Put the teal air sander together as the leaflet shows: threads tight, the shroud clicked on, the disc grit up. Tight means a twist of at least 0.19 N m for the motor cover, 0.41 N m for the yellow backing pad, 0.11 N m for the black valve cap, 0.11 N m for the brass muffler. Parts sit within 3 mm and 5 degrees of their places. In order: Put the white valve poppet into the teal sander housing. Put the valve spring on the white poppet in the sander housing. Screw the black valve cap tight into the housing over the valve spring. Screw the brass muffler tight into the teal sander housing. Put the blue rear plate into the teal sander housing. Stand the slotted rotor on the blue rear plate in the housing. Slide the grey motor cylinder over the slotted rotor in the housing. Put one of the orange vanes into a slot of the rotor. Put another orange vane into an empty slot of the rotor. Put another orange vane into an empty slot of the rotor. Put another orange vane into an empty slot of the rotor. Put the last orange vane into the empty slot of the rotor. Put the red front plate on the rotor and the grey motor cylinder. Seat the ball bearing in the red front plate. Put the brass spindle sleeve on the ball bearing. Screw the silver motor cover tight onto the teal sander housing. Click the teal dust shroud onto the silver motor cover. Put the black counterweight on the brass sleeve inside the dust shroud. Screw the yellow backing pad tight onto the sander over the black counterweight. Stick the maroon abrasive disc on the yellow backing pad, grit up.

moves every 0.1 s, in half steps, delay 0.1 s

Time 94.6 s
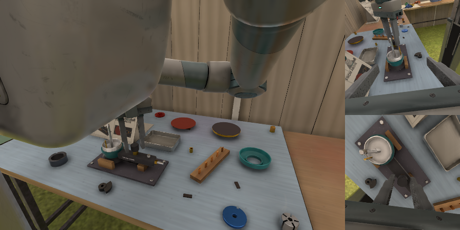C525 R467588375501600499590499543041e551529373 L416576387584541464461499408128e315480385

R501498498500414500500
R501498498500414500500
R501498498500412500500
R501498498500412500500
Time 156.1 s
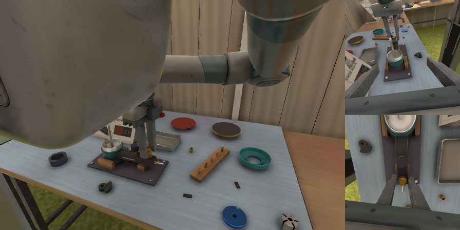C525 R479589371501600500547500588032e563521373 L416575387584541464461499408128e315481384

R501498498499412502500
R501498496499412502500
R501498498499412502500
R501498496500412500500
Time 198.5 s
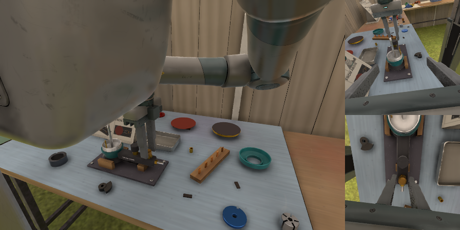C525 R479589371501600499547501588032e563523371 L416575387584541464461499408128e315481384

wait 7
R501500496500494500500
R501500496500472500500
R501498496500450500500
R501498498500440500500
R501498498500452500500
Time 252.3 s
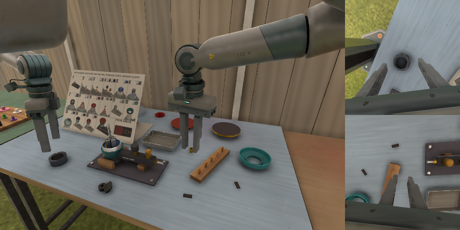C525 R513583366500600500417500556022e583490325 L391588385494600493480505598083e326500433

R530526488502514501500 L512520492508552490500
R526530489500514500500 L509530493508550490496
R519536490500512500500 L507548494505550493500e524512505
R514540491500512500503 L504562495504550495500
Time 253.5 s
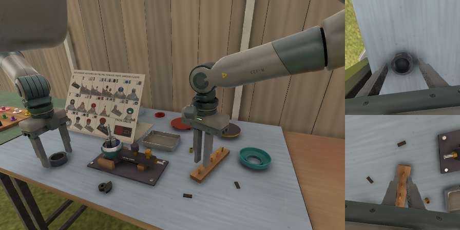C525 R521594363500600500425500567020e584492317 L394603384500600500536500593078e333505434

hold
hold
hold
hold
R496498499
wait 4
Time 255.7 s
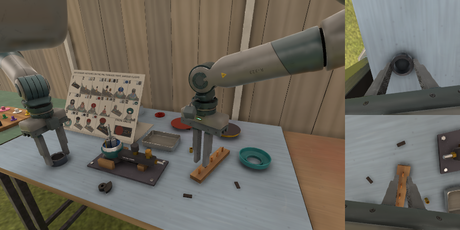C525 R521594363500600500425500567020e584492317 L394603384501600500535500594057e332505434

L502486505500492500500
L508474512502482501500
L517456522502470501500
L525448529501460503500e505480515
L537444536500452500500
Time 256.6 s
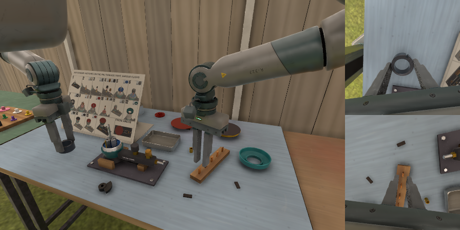C525 R521594363500600500425500567020e584492317 L401592392500600500503500600057e333501436

Re502496507 L561460541500448500500
L561458541503448499500
L560458539503448499500
L558456532503448499500
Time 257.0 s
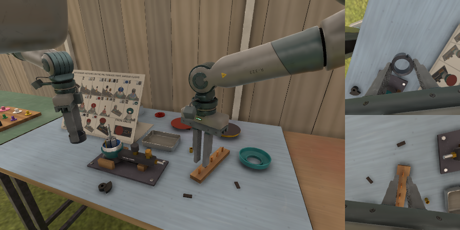C525 R521594363500600500426500567020e584492318 L410587398499600500475500597057e339501439

L554452521500448500500
L549448507500448500500
L547446495500448500500
L546444488501448498500
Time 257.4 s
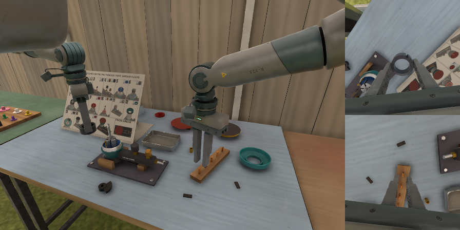C525 R521594363500600500425500567020e584492318 L419580403499600501450499586057e345501441

L545444484501448498500e554508511
L545442484500448500500
L545442484500448500500
L545440484500448500500
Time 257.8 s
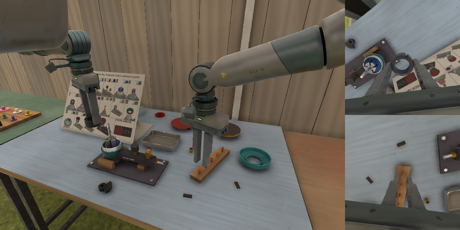C525 R521594363500600500425500567020e584492318 L426572401500600501428499569057e353503442

L546442482500448500500
L544450476500446500500
L542460469500446500500e571504505
L540474460501446498500e575498506
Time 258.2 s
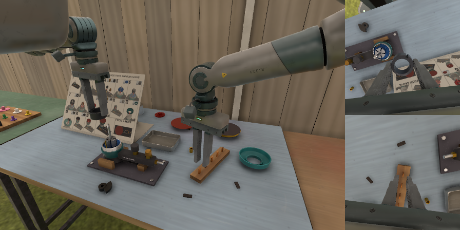C525 R521594363500600500425500567020e584492318 L433563399499600500412499547057e363504443

L537486450501448498500e579490508
L537492446501448498500e581490506
L535496445500448500500e581490502
L532504446500450500500e574494499
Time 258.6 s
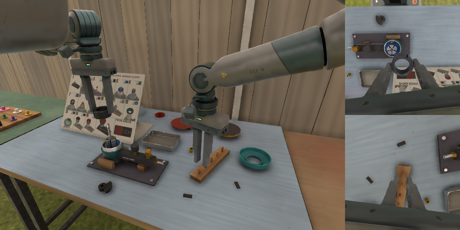C525 R521594363500600500425500567020e584492318 L440561392499600501402499520057e374504444

L529518454500450500500
L520544465500456500500e528532479
L511568478498462499500
L502574490498470499500
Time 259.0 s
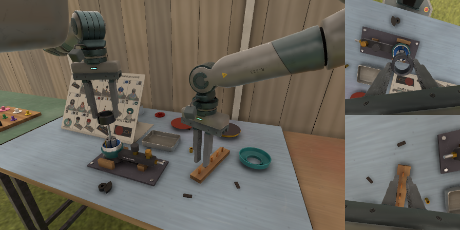C525 R521594363500600500425500567020e584492318 L445563385499600501400499494057e385506443

L498564495501478498500
L496542499501486498500
hold
hold
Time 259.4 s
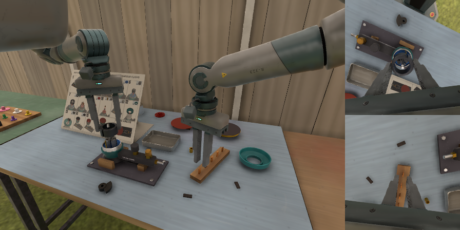C525 R521594363500600500425500567020e584492318 L445573384499600500402499480057e382513439

hold
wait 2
L497498497
hold
L497500497
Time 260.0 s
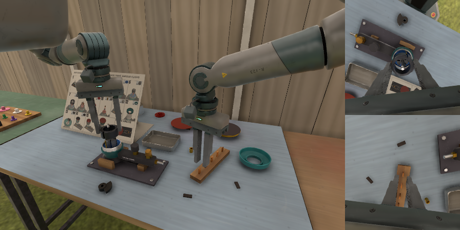C525 R521594363500600500425500567020e584492318 L445575384499600500402499479057e381513438

L496500499500498500500
L496504499
L496504499
L496506499
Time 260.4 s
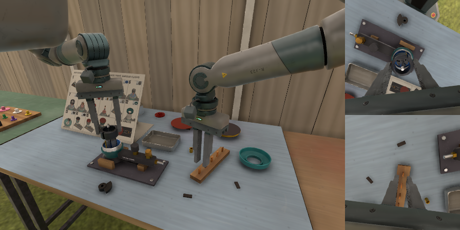C525 R521594363500600500425500567020e584492318 L445575384499600500402499479057e381514438

L496506499
L496508499
L497508497
L497508497
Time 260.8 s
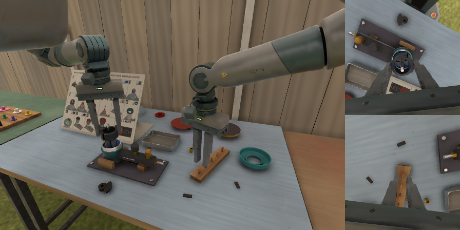C525 R521594363500600500425500567020e584492318 L445576384499600500402499478057e380514437

L497510497
L497496497
hold
hold
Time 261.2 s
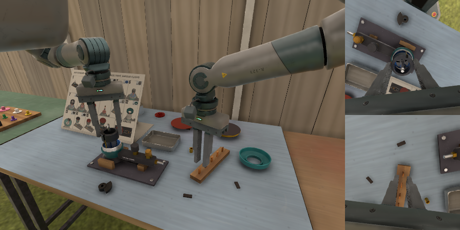C525 R521594363500600500425500567020e584492318 L445578384499600501402500478057e380515437

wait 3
L497496497
hold
L497498497
L499502497
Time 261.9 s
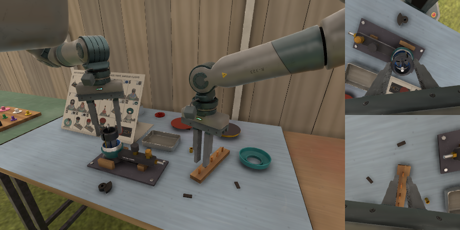C525 R521594363500600500425500567020e584492318 L445577384499600500402499478057e380515437

L499504497
L499508497
L497510497
L496496499
hold
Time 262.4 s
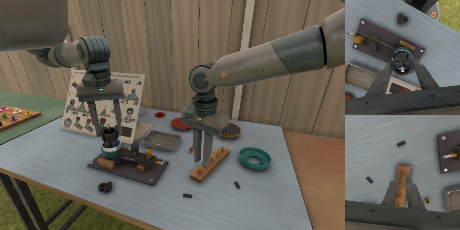C525 R521594363500600500425500567020e584492318 L445578384499600501402499478057e380515437

hold
hold
hold
hold
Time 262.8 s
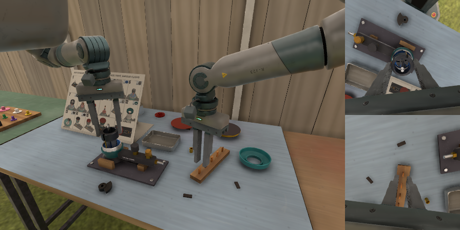C525 R521594363500600500425500567020e584492318 L445577384499600500402499478057e380515437

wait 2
L498494499
hold
L498496499
L498502499
L498506499
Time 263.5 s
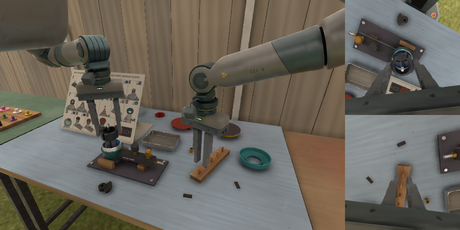C525 R521594363500600500425500567020e584492318 L445576384499600500402499478057e380515437

L496508499
L496508499
L496506499
L498506499
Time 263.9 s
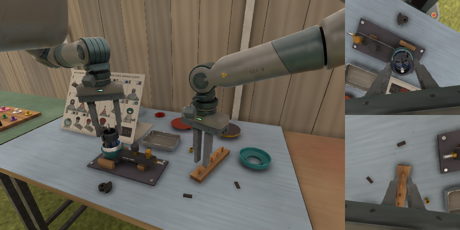C525 R521594363500600500425500567020e584492318 L445578384499600500402499478057e380515437

L498506499
L498506499
L496506499
L496506499
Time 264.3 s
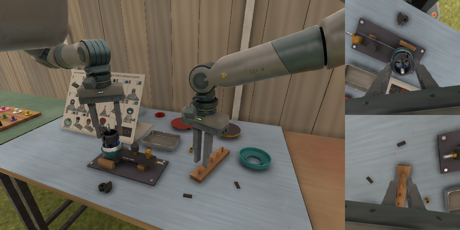C525 R521594363500600500425500567020e584492318 L445579384499600500402499478057e379516436

L496506499
L496508499
L498508499
L498508499
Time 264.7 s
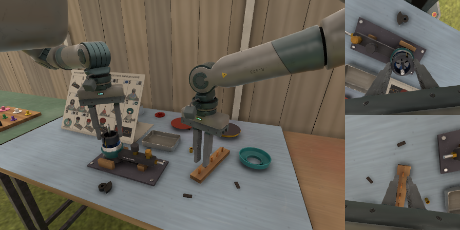C525 R521594363500600500425500567020e584492318 L445581384499600500402499478057e379516436

L498506499
L498506499
L496506499
L498506499
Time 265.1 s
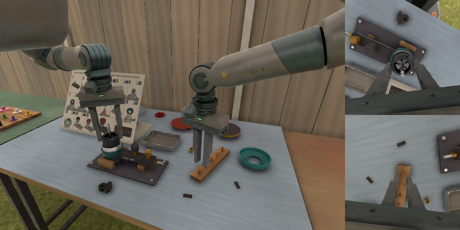C525 R521594363500600500425500567020e584492318 L445582384499600500402499478057e379517436

L498506499
L498506499
L498506499
L496506499
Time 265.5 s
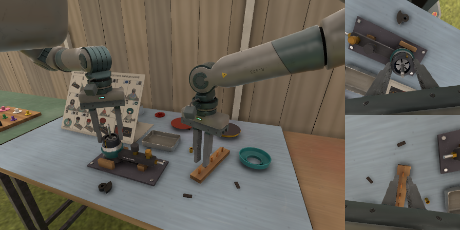C525 R521594363500600500425500567020e584492318 L445584384499600500402499478057e378518435

L496506499
L496506499
L498506499
L498506499
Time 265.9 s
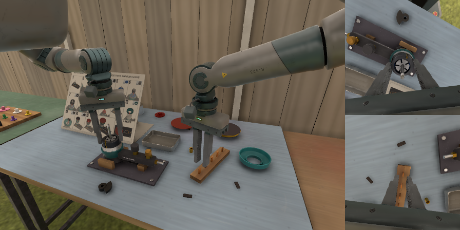C525 R521594363500600500425500567020e584492318 L445585384500600500402500478057e378518435

L498498499
hold
hold
hold
hold
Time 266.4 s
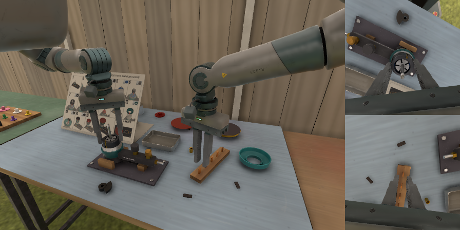C525 R521594363500600500425500567020e584492318 L445585384499600500402499478057e378518435

hold
L496498499500500500515
L496498499500500500509
hold
hold
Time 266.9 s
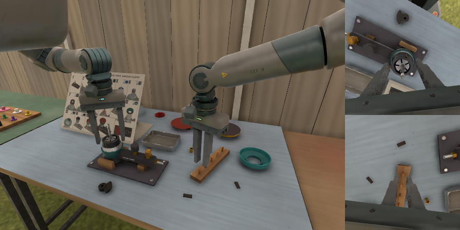C525 R521594363500600500425500567020e584492318 L445585384499600500402499478066e378518435

hold
L498498499
L498494499
L498482499500500500504
L496464499
L498440499500498500500
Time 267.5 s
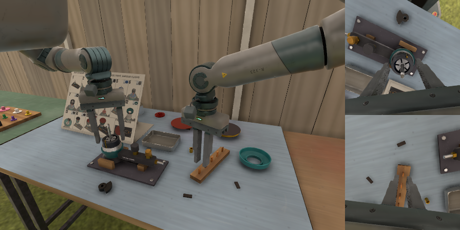C525 R521594363500600500425500567020e584492318 L445583384499600500402499478070e378518435

L498416499501496498500
L496402499e522460526
L496398499498496499500
L487416499493490497503
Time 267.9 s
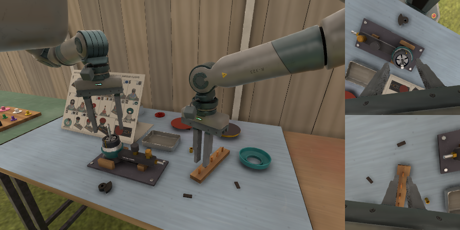C525 R521594363500600500425500567020e584492318 L445571384500600500403500477070e380515437

L477442499484482491500
L464468503477474489496
L457486505472470484496
L453496505470468484500
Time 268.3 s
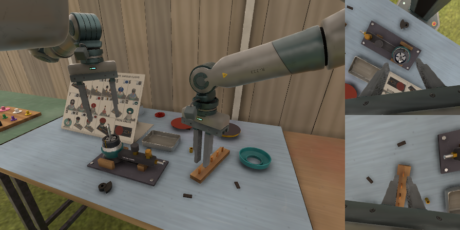C525 R521594363500600500425500567020e584492318 L442562384504600492405501468068e375510440

L453500505468468483500
L455500504469468481500
L455500506469468481500
L455500506469468481500
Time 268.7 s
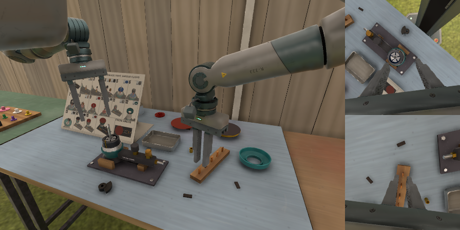C525 R521594363500600500425500567020e584492318 L436562385515596478412503452069e353510438

L455498506469466481503
L457500506469466481500
L457500506469466481500
L462506504469468479500
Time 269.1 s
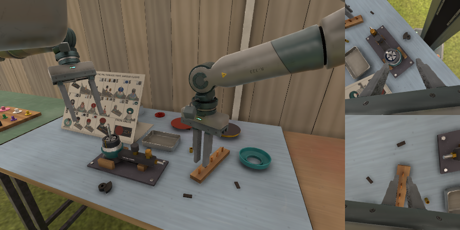C525 R521594363500600500425500567020e584491318 L429562386529589466422502437072e329507431

L468514500472470474500
L473522498474472468500
L475528499477474467503
L475530499477474465500
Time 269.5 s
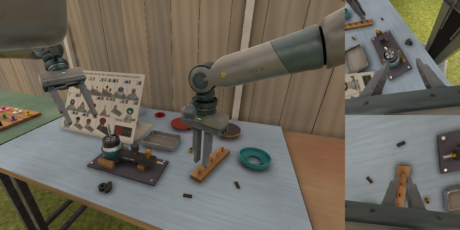C525 R521594363500600500425500567020e584491318 L424565387546579459433501426074e311502421

L475530499477472465500
L475530499477472465500
L475528499477472467500
L474530500478472468500
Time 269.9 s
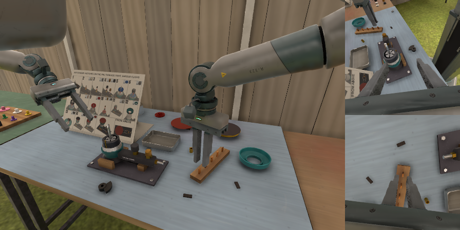C525 R521594363500600500425500567020e584491318 L420569386565563457444502417075e298497411

L475530503478472468505
L477528504481474471500
L481522503486478475497
L487512501490484483500
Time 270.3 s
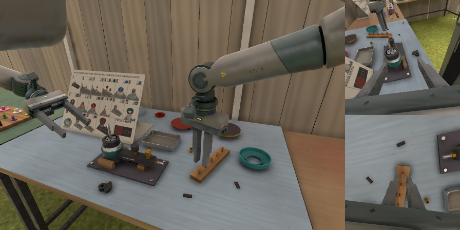C525 R521594363500600500425500567020e584491318 L417574387579547461456499410080e292498402

hold
L498500499
hold
hold
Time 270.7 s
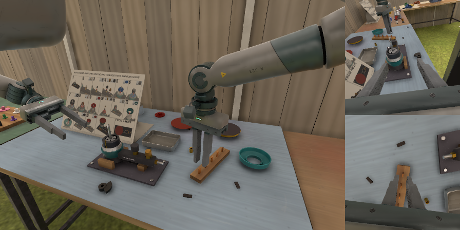C525 R521594363500600500425500567020e584491318 L415575387584541464461499408078e290500396

hold
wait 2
R499504497500500500503
R501510498500500500496
R501516498
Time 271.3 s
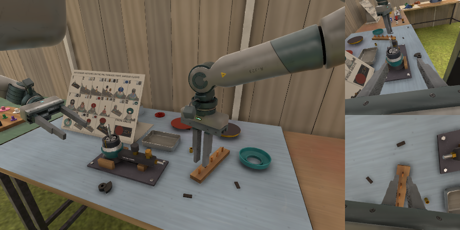C525 R521594363500600500425500567023e584492318 L415575387584541464461499408078e290500396

R501522498500500500495
R499526497
R498528499
R498524499502500501500
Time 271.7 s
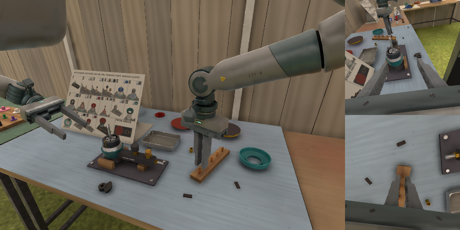C525 R521597363500600499425500567013e583493318 L415575387584541464461499408078e290500396

R498518499
R500510500
R498504499500500500503
hold
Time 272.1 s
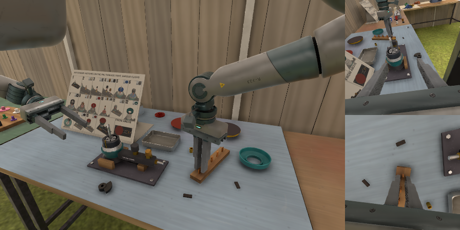C525 R521600363500600500425500567013e582495319 L415575387584541464461499408078e290500396

R499500497500500500496
hold
hold
hold
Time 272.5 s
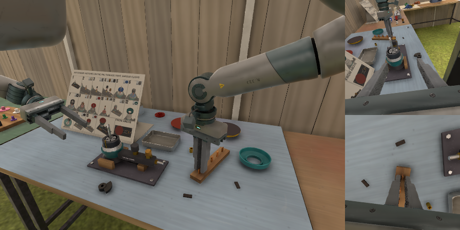C525 R521601364500600500425500567012e582495319 L415575387584541464461499408078e290500396

hold
hold
R501498498500500500496
hold
R501498498500500500497
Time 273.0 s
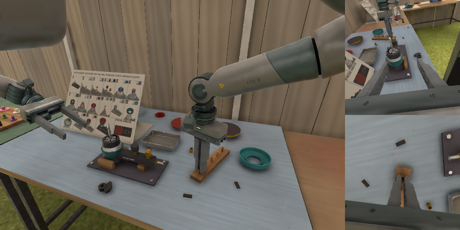C525 R521601363500600500425500567007e582495319 L415575387584541464461499408078e290500396

hold
hold
hold
R498480499500500500497
R496460500
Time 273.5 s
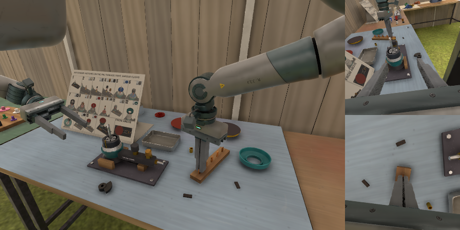C525 R521601363500600500425500567002e582495319 L415575387584541464461499408078e290500396

R484440509501498498500
R467430519501494498504
R444430534500490500500
R425434548500486500500
